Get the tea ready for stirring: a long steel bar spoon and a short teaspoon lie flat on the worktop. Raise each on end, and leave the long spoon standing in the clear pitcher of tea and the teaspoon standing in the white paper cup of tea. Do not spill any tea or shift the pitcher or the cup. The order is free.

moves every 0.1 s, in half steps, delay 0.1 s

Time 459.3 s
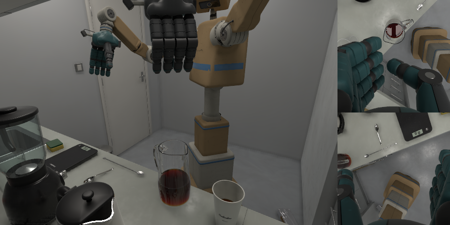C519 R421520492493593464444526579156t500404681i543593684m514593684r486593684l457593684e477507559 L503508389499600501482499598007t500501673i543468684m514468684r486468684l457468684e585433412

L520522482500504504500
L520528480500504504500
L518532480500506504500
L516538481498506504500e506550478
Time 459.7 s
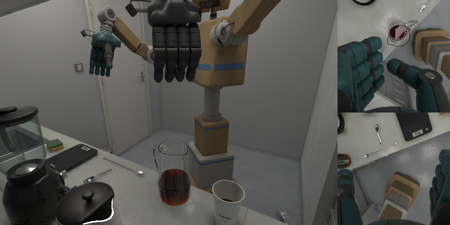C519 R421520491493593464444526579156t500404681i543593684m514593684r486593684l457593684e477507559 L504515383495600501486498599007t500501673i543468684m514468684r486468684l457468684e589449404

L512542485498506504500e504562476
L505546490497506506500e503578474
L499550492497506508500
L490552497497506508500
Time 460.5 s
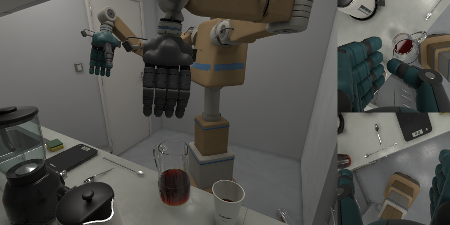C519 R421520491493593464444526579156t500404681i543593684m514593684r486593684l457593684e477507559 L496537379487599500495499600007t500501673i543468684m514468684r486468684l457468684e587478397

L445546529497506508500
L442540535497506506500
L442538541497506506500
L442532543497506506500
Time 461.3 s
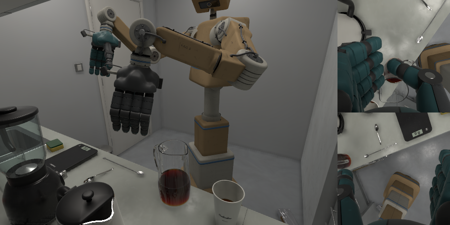C519 R421520492493593464444526579156t500404681i543593684m514593684r486593684l457593684e477507559 L470553394478598499504502600007t500501673i543468684m514468684r486468684l457468684e564516403

L458506542498504504500
L466504539498504504500
L473502534
L480498524
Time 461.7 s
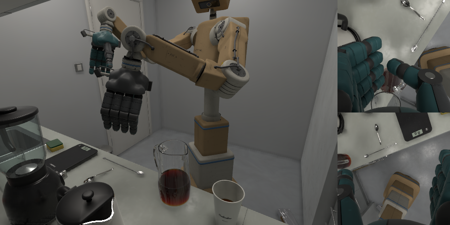C519 R421520492493593464444526579156t500404681i543593684m514593684r486593684l457593684e477507559 L461556402476597498507504600007t500501673i543468684m514468684r486468684l457468684e554524409

L486498519500500502500
L495498512
hold
L502494502
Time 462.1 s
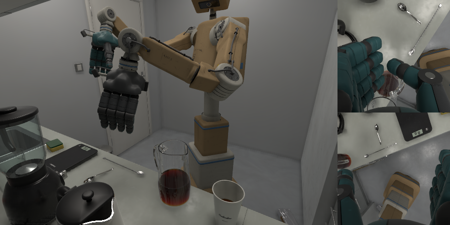C519 R421520491493593464444526579156t500404681i543593684m514593684r486593684l457593684e477507559 L458556405475597498507504600007t500501673i543468684m514468684r486468684l457468684e550527412

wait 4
R504496504 L502494502
hold
hold
L500498504500502500500
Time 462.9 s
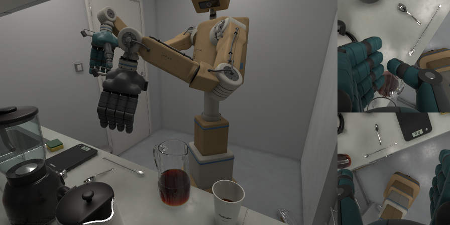C519 R421520492493593464444526579156t500404681i543593684m514593684r486593684l457593684e477507559 L457556405475597498507504600007t500501673i543468684m514468684r486468684l457468684e550527412

L493514513496504500500
L485532527494506499500
L476554542490510499500
L469566551488514499500
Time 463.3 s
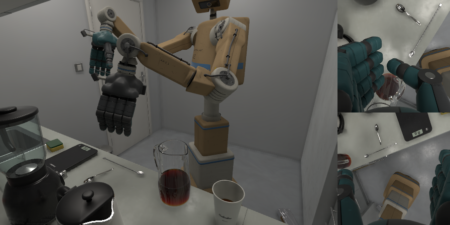C519 R421520491493593464444526579156t500404681i543593684m514593684r486593684l457593684e477507559 L455561408475597496510506599007t500501673i543468684m514468684r486468684l457468684e547530415

L468572557486516499500
L470572557486516499500
L472572560486514499500
L472570562484514500500
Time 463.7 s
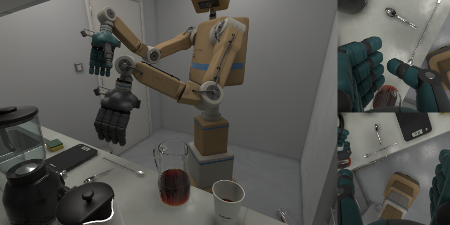C519 R421520492493593464444526579156t500404681i543593684m514593684r486593684l457593684e477507559 L447577419476597490522515596007t500501673i543468684m514468684r486468684l457468684e541544431

L474570564484514500500
L475570566484514498500
L475568568484514498500
L475564570482516498500
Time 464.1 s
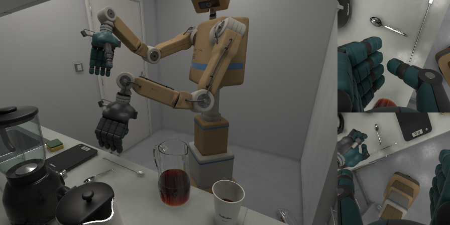C519 R421520492493593464444526579156t500404681i543593684m514593684r486593684l457593684e477507559 L441593432475595482532525591007t500501673i543468684m514468684r486468684l457468684e537555450

L475558574480516498500
L474554580480516496500
L470544585480516494500
L466534585480514494500
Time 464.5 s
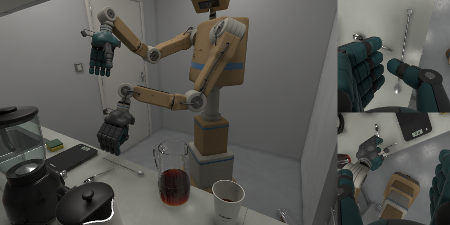C519 R421520492493593464444526579156t500404681i543593684m514593684r486593684l457593684e477507559 L434607450476593471544537582007t500501673i543468684m514468684r486468684l457468684e532559476

L471528570484512496500
L479530548490508497500
L490528521494504499500
L500524504
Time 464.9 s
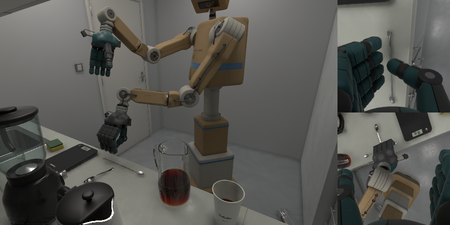C519 R421520492493593464444526579156t500404681i543593684m514593684r486593684l457593684e477507559 L429614461477591464550542575007t500501673i543468684m514468684r486468684l457468684e528557486

L504512496
hold
L502496502
hold
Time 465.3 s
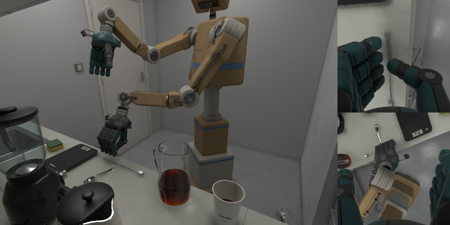C519 R421520491493593464444526579156t500404681i543593684m514593684r486593684l457593684e477507559 L429616460476590464550543575007t500501673i543468684m514468684r486468684l457468684e528558486

L500498502
L494502497
L489510491
L483518486
L483522486
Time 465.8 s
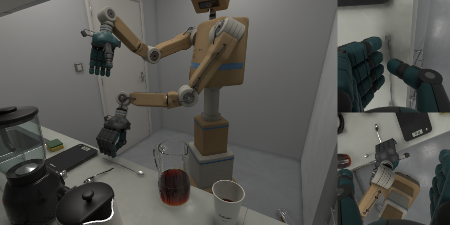C519 R421520492493593464444526579156t500404681i543593684m514593684r486593684l457593684e477507559 L427618459477590464550543575007t500501673i543468684m514468684r486468684l457468684e527556484

L489516491
L498512498
hold
hold
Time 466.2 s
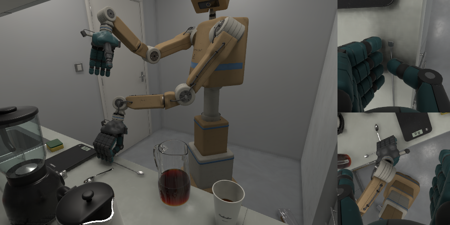C519 R421520491493593464444526579156t500404681i543593684m514593684r486593684l457593684e477507559 L424623456477590464550543575007t500501673i543468684m514468684r486468684l457468684e523554482

L502494502
L502496502
hold
L504500502
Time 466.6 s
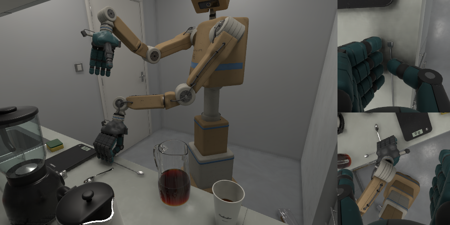C519 R421520492493593464444526579156t500404681i543593684m514593684r486593684l457593684e477507559 L424623456476590464550543575007t500501673i543468684m514468684r486468684l457468684e523554482

L504504502
L504506502
L502504502
L504494502
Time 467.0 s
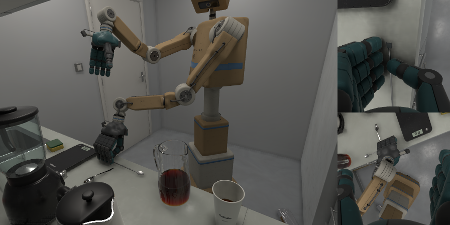C519 R421520492493593464444526579156t500404681i543593684m514593684r486593684l457593684e477507559 L424624456476590464550543575006t500500673i543468684m514468684r486468684l457468684e523554482

Lt500501501
hold
R504496504
hold
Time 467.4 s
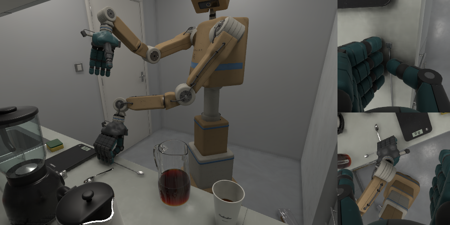C519 R421520491493593464444526579156t500404681i543593684m514593684r486593684l457593684e477507559 L424624456476590464550543575006t500500673i543468684m514468684r486468684l457468684e523554482

hold
L500496498
L497496494
L495494489
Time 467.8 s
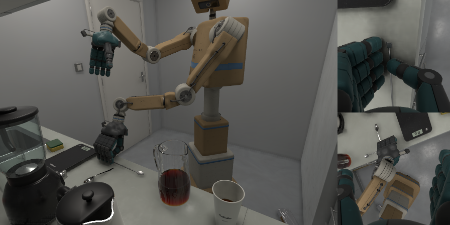C519 R421520492493593464444526579156t500404681i543593684m514593684r486593684l457593684e477507559 L424624456476590464550543575007t500500673i543468684m514468684r486468684l457468684e522553481

L495496491
L498500496
L502502500
hold
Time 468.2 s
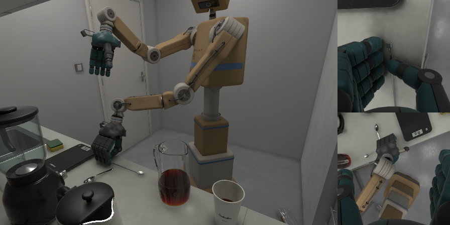C519 R421520492493593464444526579156t500404681i543593684m514593684r486593684l457593684e477507559 L422624454476590464550543575006t500500673i543468684m514468684r486468684l457468684e521552480

hold
Lt500502501
Lt500503502
L504500500t500504502i500509500m500509500r500509500l500509500
Lt500505503i500507501m500507501r500507501l500507501
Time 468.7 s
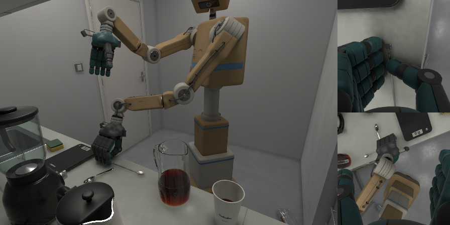C519 R421520492493593464444526579156t500404681i543593684m514593684r486593684l457593684e477507559 L422624454476590464550543575005t500499673i543468684m514468684r486468684l457468684e521552480

Lt500506504i500508501m500508501r500508501l500508501
Lt500507504i500509500m500509500r500509500l500509500
hold
Li500508498m500508498r500508498l500508498
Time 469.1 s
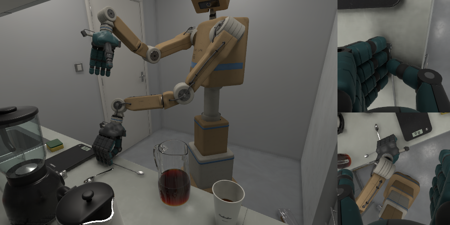C519 R421520492493593464444526579156t500404681i543593684m514593684r486593684l457593684e477507559 L422624454476590464550543575000t500500673i543478685m514478685r486478685l457478685e521552480

Li500508498m500508498r500508498l500508498
Lt500505502i500508497m500508497r500508497l500508497
L506506505502500498500t500503502i500505498m500505498r500505498l500505498
L508506505t500501501i500502498m500502498r500502498l500502498
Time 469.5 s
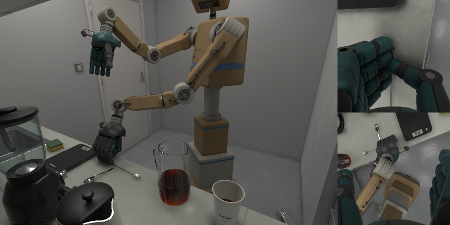C519 R421520492493593464444526579156t500404681i543593684m514593684r486593684l457593684e477507559 L422624453476590464550543575000t500502674i543486683m514486683r486486683l457486683e521552480

Lt500499501i500498500m500498500r500498500l500498500
Lt500497500i500496501m500496501r500496501l500496501
Lt500496500i500494502m500494502r500494502l500494502
Lt500488492i500509498m500509498r500509498l500509498
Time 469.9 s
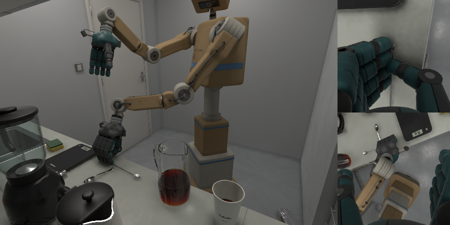C519 R421520492493593464444526579156t500404681i543593684m514593684r486593684l457593684e477507559 L422624454476590465550543575000t500501674i543483683m514483683r486483683l457483683e521552480

Lt500483487
Li500512497l500512497
Li500509498r500508498l500509498
hold
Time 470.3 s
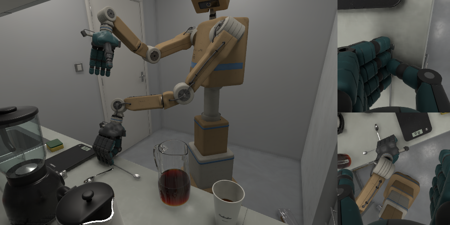C519 R421520492493593464444526579156t500404681i543593684m514593684r486593684l457593684e477507559 L422624454476590465550543575000t500500673i543484684m514484684r486484684l457484684e521552480

hold
Lt500482487
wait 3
L506480501
L505456494500498500500
L499434468499492508500
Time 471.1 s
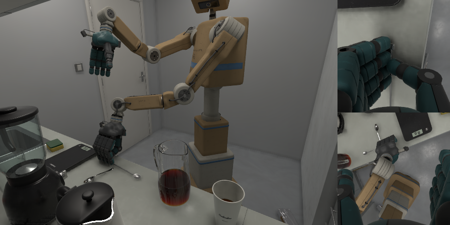C519 R421520492493593464444526579156t500404681i543593684m514593684r486593684l457593684e477507559 L422622453476591465550542576000t500500673i543484684m514484684r486484684l457484684e521552480

L502430442499488514500
L503432424498484518500
L502436422496484520500
L501458450497490514500
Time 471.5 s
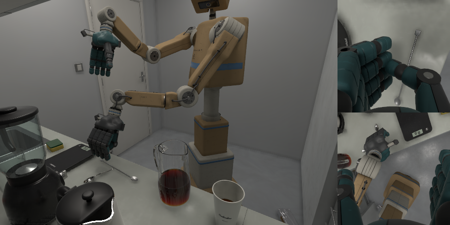C519 R421520492493593464444526579156t500404681i543593684m514593684r486593684l457593684e477507559 L422608440470587462538548579000t500496671i543486683m514486684r486486684l457486683e525554474

hold
hold
L502494504500500500500t500495497i500497500m500496500r500496500l500497500
Lt500504502i500494499m500494499r500494499l500494499
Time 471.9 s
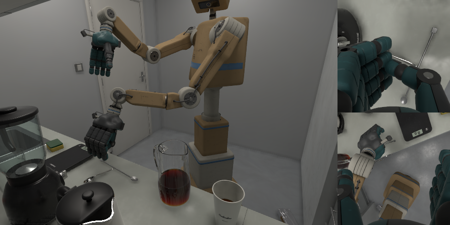C519 R421520492493593464444526579156t500404681i543593684m514593684r486593684l457593684e477507559 L421605436468586460534550580000t500496671i543485684m514485684r486485684l457485684e526555470

Li500494499m500494499r500494499l500494499
Li500493499m500493499r500493499l500493499
L504496502i500491500m500491500r500491500l500491500
Li500490501m500490501r500490501l500490501
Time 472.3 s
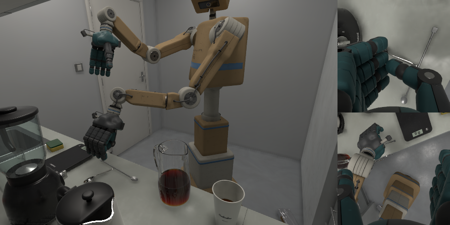C519 R421520491493593464444526579156t500404681i543593684m514593684r486593684l457593684e477507559 L422605435468586460534549580000t500499672i543478683m514478683r486478683l457478683e527555470

Lt500501501i500492501m500492501r500492501l500492501
hold
hold
hold
L503498514501508494500
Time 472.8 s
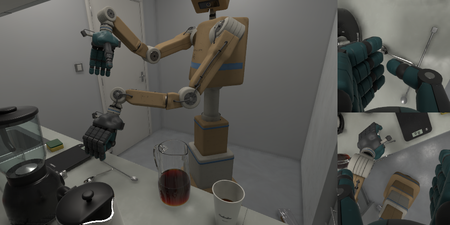C519 R421520492493593464444526579156t500404681i543593684m514593684r486593684l457593684e477507559 L422605436468586460534549580006t500500673i543469684m514469684r486469684l457469684e527555470

L503504526499516490500
L502516538499518488500
L504528547501518486500
L503534549501516488500
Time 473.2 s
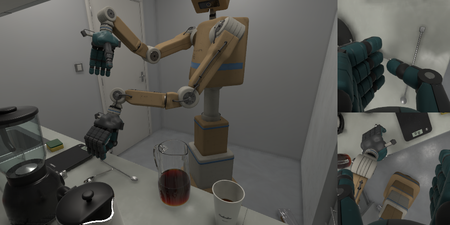C519 R421520492493593464444526579156t500404681i543593684m514593684r486593684l457593684e477507559 L422609443471589464548546575006t500500673i543469684m514469684r486469684l457469684e525554473

L506540545501514490500
L504544539501512492500
L505544533500508496500
L504534522500504498500
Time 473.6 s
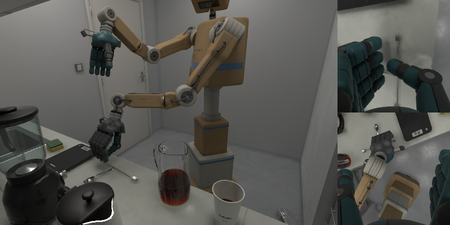C519 R421520492493593464444526579156t500404681i543593684m514593684r486593684l457593684e477507559 L422619451473591467557542571006t500500673i543469684m514469684r486469684l457469684e524554477

L505522513
L501506506
L504500504
hold
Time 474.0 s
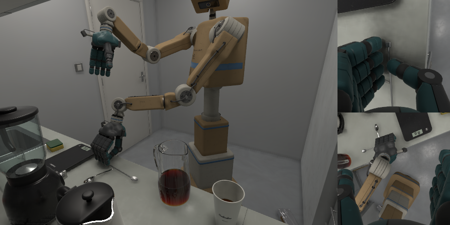C519 R421520492493593464444526579156t500404681i543593684m514593684r486593684l457593684e477507559 L422623452474591467557542570006t500500673i543469684m514469684r486469684l457469684e523554478

hold
hold
L502498502
L502502502
L504506502
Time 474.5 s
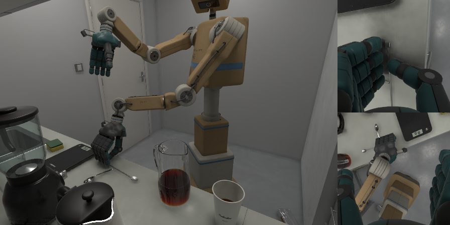C519 R421520492493593464444526579156t500404681i543593684m514593684r486593684l457593684e477507559 L422623452474591467557542570006t500500673i543469684m514469684r486469684l457469684e523554478

L504506502
L504504502
L504494502
Lt500502502
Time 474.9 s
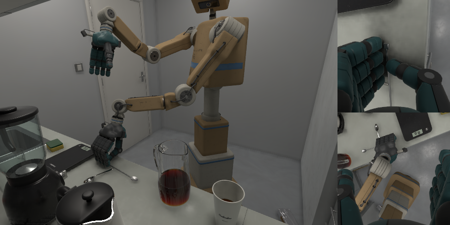C519 R421520492493593464444526579156t500404681i543593684m514593684r486593684l457593684e477507559 L422624452473591467557542570005t500499672i543469684m514469684r486469684l457469684e523553478

hold
Lt500501501
hold
Lt500501500
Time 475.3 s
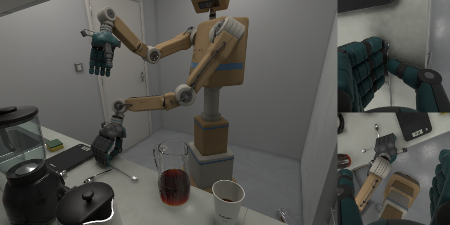C519 R421520492493593464444526579156t500404681i543593684m514593684r486593684l457593684e477507559 L422624452474591467557542570006t500500674i543469684m514469684r486469684l457469684e523554478

L502496500
L498496496t500501499
L495494491
L493494491t500501500
L497498494
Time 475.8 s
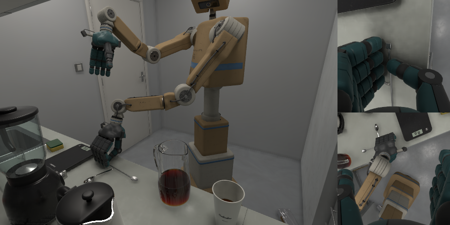C519 R421520492493593464444526579156t500404681i543593684m514593684r486593684l457593684e477507559 L421624451474591467557542570006t500501673i543469684m514469684r486469684l457469684e522553477

L500502498t500500501
L504504502
Lt500500502
Lt500502503
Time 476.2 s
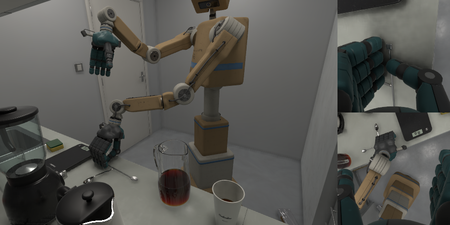C519 R421520492493593464444526579156t500404681i543593684m514593684r486593684l457593684e477507559 L420625450473591467557542570005t500499672i543469684m514469684r486469684l457469684e521551477

Lt500503504
Lt500506504
Lt500505503i500508500m500508500r500508500l500508500
Lt500506502i500507501m500507501r500507501l500507501
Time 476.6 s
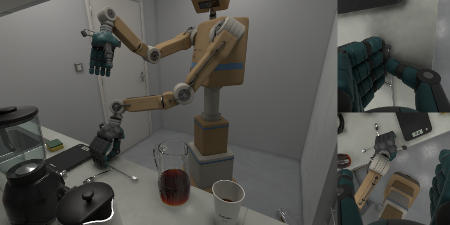C519 R421520492493593464444526579156t500404681i543593684m514593684r486593684l457593684e477507559 L420624450473591467557542570004t500498673i543469684m514469684r486469684l457469684e521551477

Lt500508502i500507501m500507501r500507501l500507501
Lt500509502i500508500m500508500r500508500l500508500
Lt500510503i500507499m500507499r500507499l500507499
Li500509499m500509499r500509499l500509499
